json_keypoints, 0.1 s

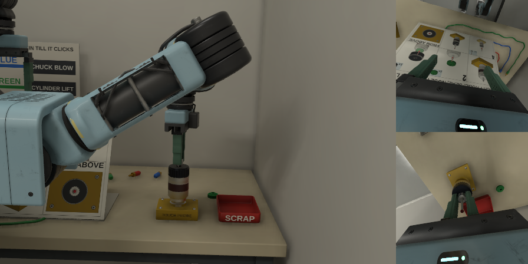R 384 -472 1042, 0 0 -100, 99 -15 0, 19. L 360 -65 1196, 0 0 -100, 0 100 0, 110. Base. Camera -581 -514 1289, 98 0 -18, 0 -100 4
{"right": {"points": [384.1, -471.1, 1162.5, 364.4, -468.7, 1042.6, 402.6, -474.6, 1042.4]}, "left": {"points": [359.7, -64.5, 1316.1, 359.7, 0.4, 1195.9, 359.9, -129.6, 1196.2]}, "base": [0.0, 0.0, 0.000]}

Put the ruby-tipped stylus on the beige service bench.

{"right": {"points": [385.3, -472.4, 1162.5, 375.7, -476.6, 1042.5, 394.5, -469.8, 1042.5]}, "left": {"points": [360.2, -65.0, 1315.9, 360.1, -0.1, 1195.8, 360.3, -130.1, 1196.0]}, "base": [0.1, 0.0, 0.000]}
